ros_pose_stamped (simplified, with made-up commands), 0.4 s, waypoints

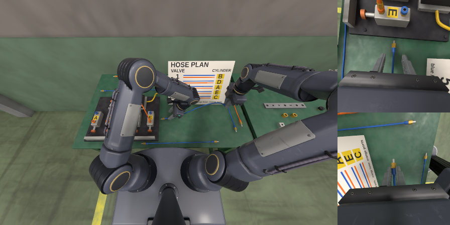R 396 -330 183, 0 4 -100, -100 0 0, 10. L 394 -10 68, 0 48 -88, 100 0 0, 42. Base. Head 0 60. Camera 39 -2 714, 50 0 -87, 0 -100 0
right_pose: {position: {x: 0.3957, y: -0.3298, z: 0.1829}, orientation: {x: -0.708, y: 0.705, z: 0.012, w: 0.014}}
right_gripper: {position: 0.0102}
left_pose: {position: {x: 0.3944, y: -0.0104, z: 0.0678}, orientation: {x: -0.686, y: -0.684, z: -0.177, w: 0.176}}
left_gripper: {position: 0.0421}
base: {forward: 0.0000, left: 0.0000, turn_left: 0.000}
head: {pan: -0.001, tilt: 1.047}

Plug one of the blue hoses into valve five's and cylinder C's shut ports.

right_pose: {position: {x: 0.3957, y: -0.3301, z: 0.1829}, orientation: {x: -0.707, y: 0.707, z: 0.009, w: 0.011}}
right_gripper: {position: 0.0001}
left_pose: {position: {x: 0.3944, y: -0.0072, z: 0.0651}, orientation: {x: -0.686, y: -0.684, z: -0.176, w: 0.176}}
left_gripper: {position: 0.0221}
base: {forward: -0.0005, left: -0.0007, turn_left: 0.000}
